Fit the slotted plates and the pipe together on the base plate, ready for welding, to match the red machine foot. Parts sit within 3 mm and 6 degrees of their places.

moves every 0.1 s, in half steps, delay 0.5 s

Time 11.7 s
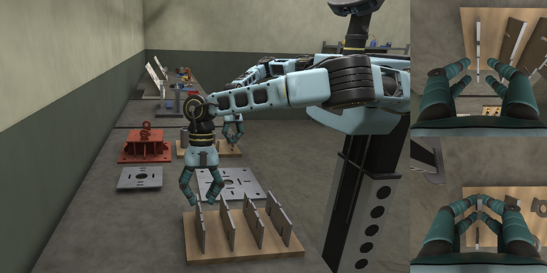C520 R532605526503597477401500486000t519493630i519508631m481508631r481492630e580531595 L499592391503598479599500514028t519522631i519478631m481478631r481522631e567517377

R474518371
R477524383
R480530400e448518412
R486528430
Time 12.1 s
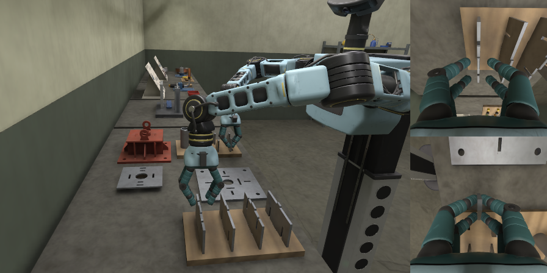C520 R527604507504597478401501486000t519493630i519508631m481508630r481492630e564531586 L499592391503598479599500514028t519522631i519478631m481478631r481522631e567516377

R493522457
R498512481
hold
hold
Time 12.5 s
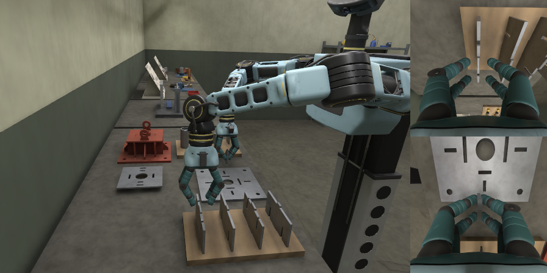C520 R523608485504598478401501486000t519493630i519508631m481508631r481492630e549534568 L499592391503598479599500514028t519522631i519478631m481478631r481522631e567515377

hold
hold
R502500501
hold
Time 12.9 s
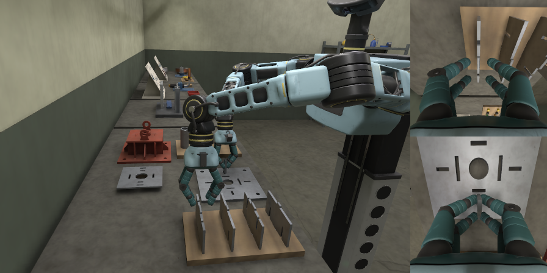C520 R521611477504597478401500486000t519493630i519508631m481508631r481492630e544536559 L499592390503598480599500514028t519522631i519478631m481478631r481522631e567515377

R501502503
hold
hold
hold
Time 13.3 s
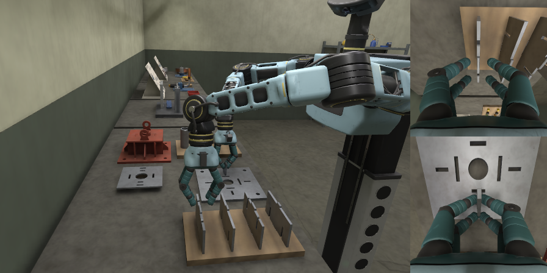C520 R521611477503597477401500487000t519493630i519508631m481508631r481492630e544537559 L499592391503598480599500514028t519522631i519478631m481478631r481522631e567516377

R503498503502496496500
R505498504503490493500
R505500504
R505504503t500519490i500468478m500469478
R505506503
R505512503
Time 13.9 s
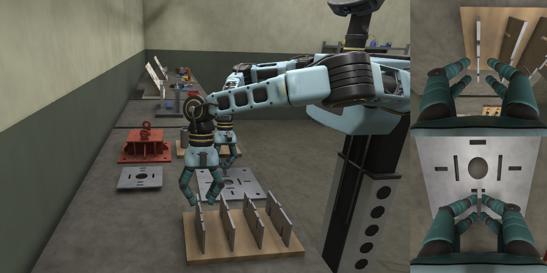C520 R521612477503597477401500486000t519493630i519508631m481508631r481492630e544537559 L499592391503598480599500514028t519522631i519478631m481478631r481522631e567516377

R504516502
R504520502
R503522503
R503524503t500520488i500469479m500470479
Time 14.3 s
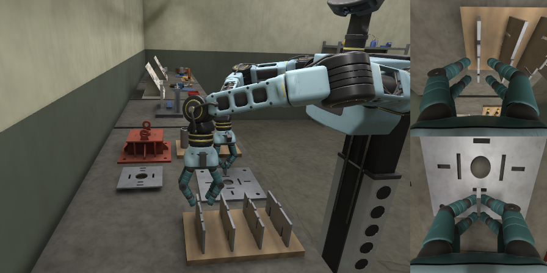C520 R521612478507597479402503482000t519493630i519508631m481508630r481492630e544537558 L499592390503598480599500514028t519522631i519478631m481478631r481522631e567516377

hold
hold
R503520503
R505516504
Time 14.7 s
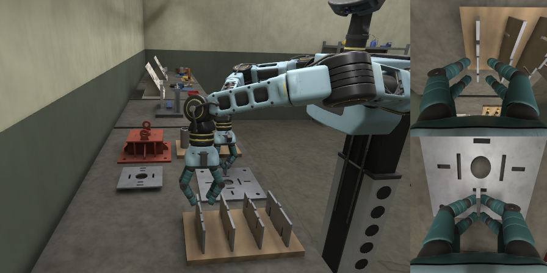C520 R521612478507597478402503482000t519493630i519508630m481508630r481492630e544537558 L499592391503598480599500514028t519522631i519478631m481478631r481522631e567516377

R505508504
R503502503
R504498502
R505496503
R505496503
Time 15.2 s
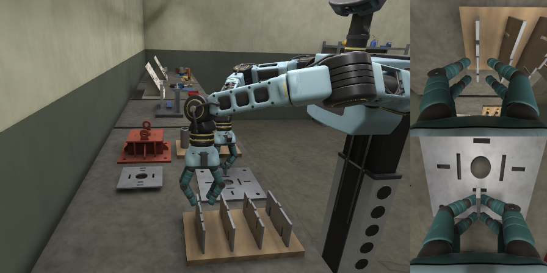C520 R521612478507597478402503482000t519493629i519508630m481508630r481492630e544537558 L499592390503598480599500514028t519522631i519478631m481478631r481522631e567516378

hold
R504496502
hold
hold
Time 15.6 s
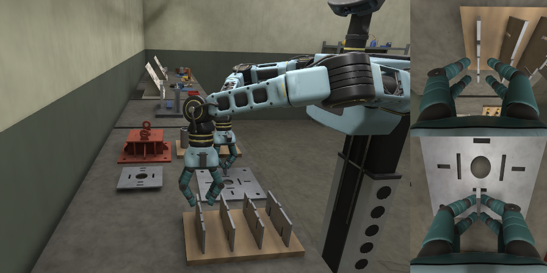C520 R521612478507597479402503482000t519493629i519508630m481508630r481492630e544537558 L499592390503598480599500514028t519522631i519478631m481478631r481522631e567516377

R504496502502504501500
R504496502504508502500
R504498502
R502502501502504501500
R502506501
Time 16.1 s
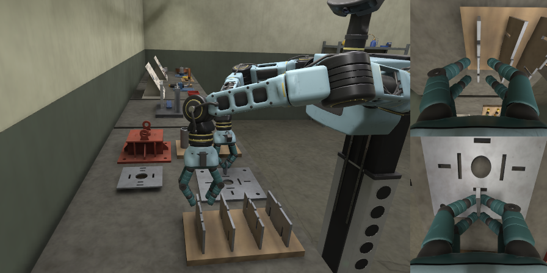C520 R521612478507598479402503482000t519493629i519508630m481508630r481492630e544537559 L499592390503598480599500514028t519522631i519478631m481478631r481522631e567515377

R502510501
R504512502
R504516502
R502518501
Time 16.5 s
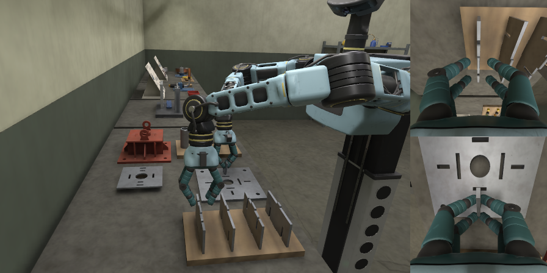C520 R521611478506598480401503486000t519493629i519508630m481508630r481492630e544537558 L499592390503598480599500514028t519522631i519478631m481478631r481522631e567515377

R502520501
hold
hold
R504516502
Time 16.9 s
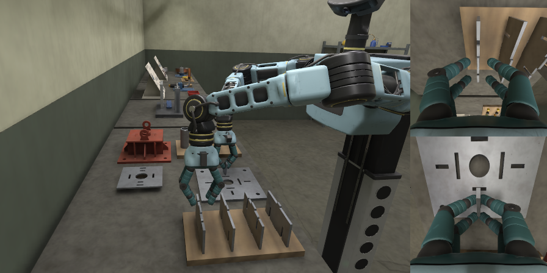C520 R521612478505598480401502486000t519493629i519508630m481508630r481492630e544537558 L499592391503598480599500514028t519522631i519478631m481478631r481522631e567515377

R504514502
R504506502
R504500502
R504498502
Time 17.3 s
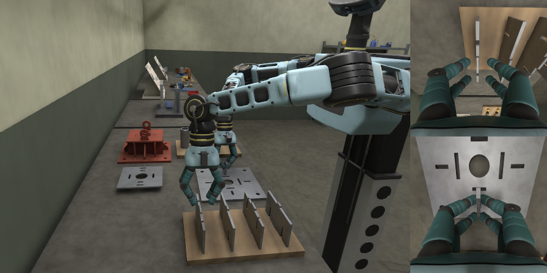C520 R521612478505598480401502486000t519493629i519508630m481508630r481492630e544537558 L499592391503598480599500514028t519522631i519478631m481478631r481522631e567516378

R504494502
hold
hold
hold
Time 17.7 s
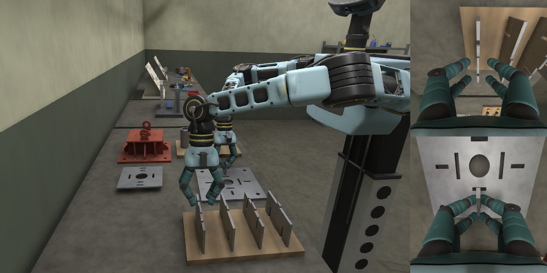C520 R521612478505598480401502486000t519493629i519508630m481508630r481492630e544537558 L499592391503598480599500514028t519522631i519478631m481478631r481522631e567516378

R502498501
hold
hold
R502498501502500501500
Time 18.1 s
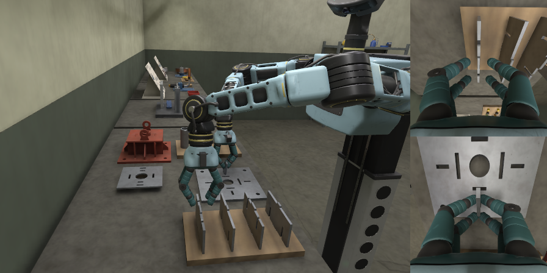C520 R521611478505598480401503486000t519493629i519508630m481508630r481492630e544537558 L499592390503598480599500514028t519522631i519478631m481478631r481522631e567516377

R501498503504500502500
R501498503508502502500e493492486
R501498503512502503500
R501496503512500503500
R501496503509500504500
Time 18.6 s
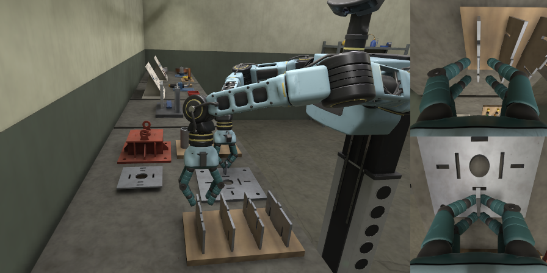C520 R521611478505598480401503486000t519493629i519508630m481508630r481492630e544537558 L499592390503598480599500514028t519522631i519478631m481478631r481522631e567515377

hold
R504498502502500501500
hold
hold
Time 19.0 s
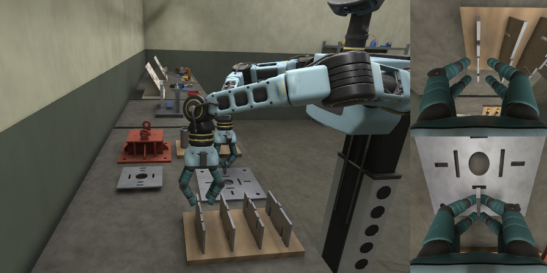C520 R521611479504599485401502487000t519493629i519508630m481508630r481492630e543536557 L499592391503598480599500514028t519522631i519478631m481478631r481522631e567515377

hold
hold
hold
hold
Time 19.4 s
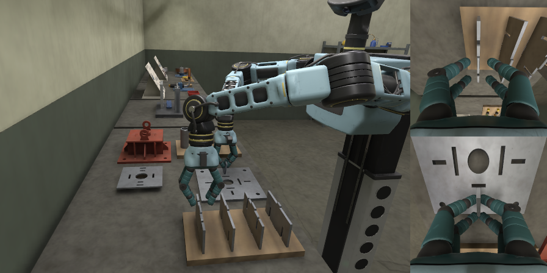C520 R521611479503599489401501487000t519493629i519508630m481508630r481492630e542535555 L499592391503598480599500514028t519522631i519478631m481478631r481522631e567515377

hold
R501498498
R501498498499498497500
R501500498
R502502501
R502506501
R502508501
R502512501
R502516501
R502518501
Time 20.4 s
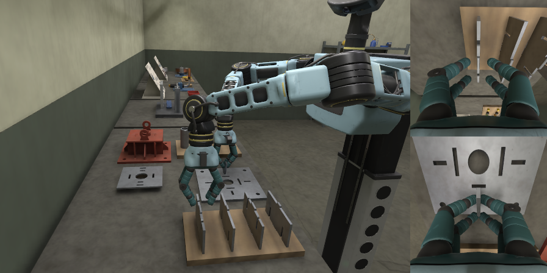C520 R521611479504599488401502486000t519493629i519508630m481508630r481492630e542535555 L499592390503598480599500514028t519522631i519478631m481478631r481522631e567515377

R502520501
hold
hold
R502516501
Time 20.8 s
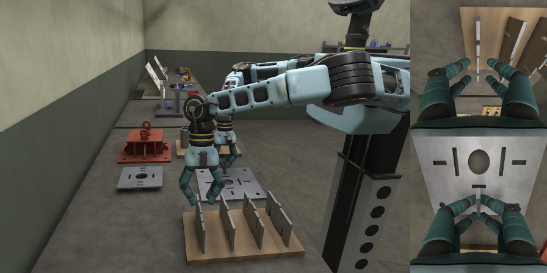C520 R521612479504599488401502486000t519493629i519508630m481508630r481492630e542536555 L499592391503598479599500514028t519522631i519478631m481478631r481522631e567515377

R502514501
R503508499
R503502499
R503500499
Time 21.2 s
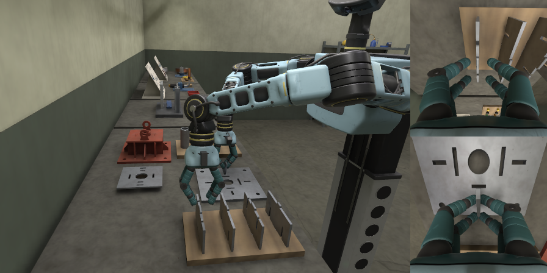C520 R521612479504599487401502486000t519493629i519508630m481508630r481492630e542536555 L499592391503598479599500514028t519522631i519478631m481478631r481522631e567516378

R503498499
R502498501502500501500
hold
hold
R504498502
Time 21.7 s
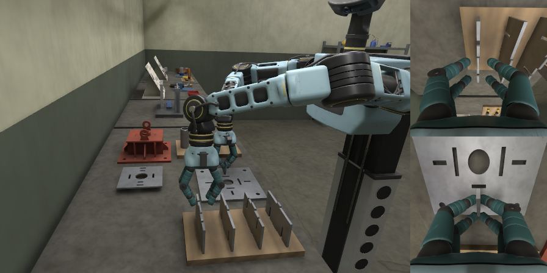C520 R521612479504599487401502486000t519493629i519508630m481508630r481492630e542536555 L499592391503598480599500514028t519522631i519478631m481478631r481522631e567516378

R505498503501500503500
R505500503
R504504502
R504508502
R502512501
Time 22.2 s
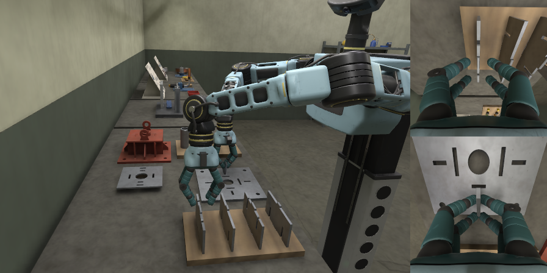C520 R521611479504599488401502486000t519492629i519508630m481508630r481492630e542536555 L499592390503598480599500514028t519522631i519478631m481478631r481522631e567515377

R502516501
R503520499
R503522499
R503524499
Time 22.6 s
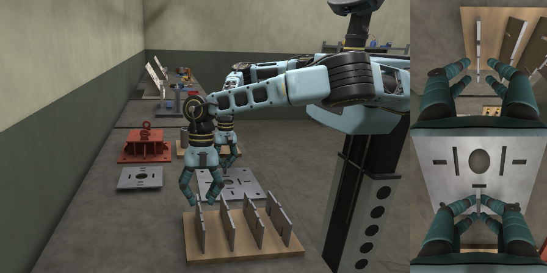C520 R521611479503599489401501486000t519493629i519508630m481508630r481492630e542536555 L499592390503598480599500514028t519522631i519478631m481478631r481522631e567515377

hold
hold
R504520500
R504516500
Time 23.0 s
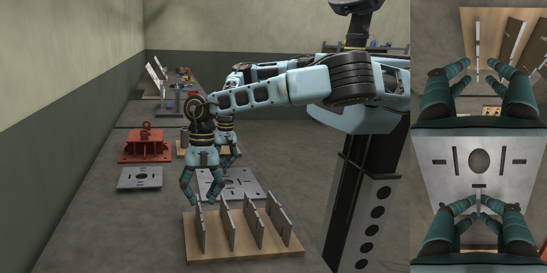C520 R521612479503599488401501486000t519493629i519508630m481508630r481492630e543536555 L499592391503598479599500514028t519522631i519478631m481478631r481522631e567515378

R503510499e497500492
R503504499e496492494
R504502500e496492494
R504500500e498500495
Re498500495
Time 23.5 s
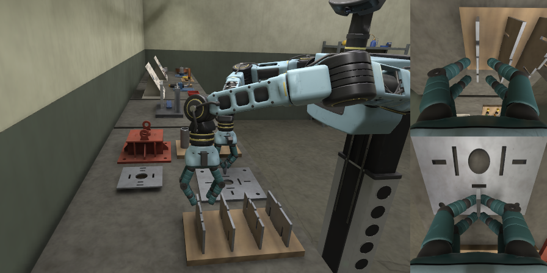C520 R521612479502599487401501486000t519493629i519508630m481508630r481492630e543536555 L499592391503598479599500514028t519522631i519478631m481478631r481522631e567516378

hold
hold
hold
R502500501
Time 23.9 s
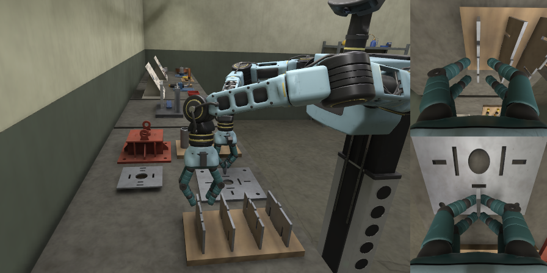C520 R521612479503599488401501486000t519493629i519508630m481508630r481492630e542535555 L499592391503598479599500514028t519522631i519478631m481478631r481522631e567516378

hold
R502500501501500498500
R501502503499500497500
R501504503
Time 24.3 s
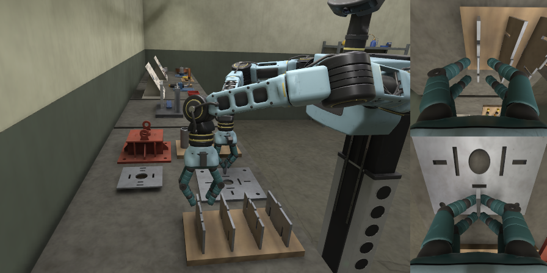C520 R521611479503599488401501486000t519493629i519508630m481508630r481492630e542535555 L499592390503598480599500514028t519522631i519478631m481478631r481522631e567516377

R501506503
R502510501
R502514501
R502518501
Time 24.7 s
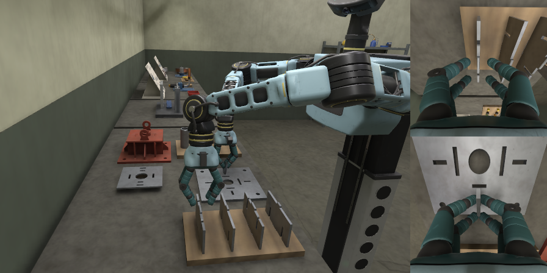C520 R521611479503599489401502486000t519493629i519508630m481508630r481492630e542535555 L499592390503598480599500514028t519522631i519478631m481478631r481522631e567516377

R502522501
R502524501
R502526501
hold
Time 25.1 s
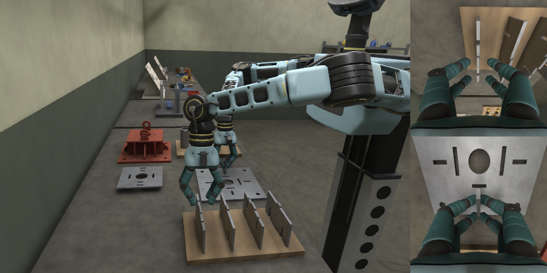C520 R521612479504599487401502486000t519493629i519508630m481508630r481492630e542535555 L499592391503598480599500514028t519522631i519478631m481478631r481522631e567516377

hold
R502524501
R502520501
R502514501
